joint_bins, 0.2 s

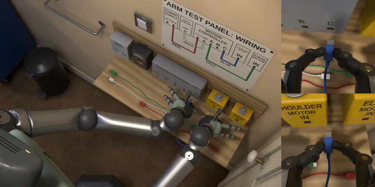R joints 21 0 0 91 -13 -68 92, 730 -199 135, 68 8 -73, 18 -98 5, 9, tips 0 -14 144, 23 104 128, 0 13 146, -23 100 132. L joints 44 -9 -62 62 40 -78 120, 707 -58 133, 66 19 -73, 21 -98 -6, 9, tips 0 16 144, 23 -103 128, 0 -11 145, -23 -102 130. Torso joints 821. Base. Camera 227 -324 1395, 26 33 -91, 71 -70 -5

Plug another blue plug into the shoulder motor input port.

128 128 127 128 129 128 128 1 128 128 128 128 128 128 128 128 128 128 128 128 128 128 128 128 128 128 128 0 128 128 128 128 128 128 128 128 128 128 128 128 128 128 128 128
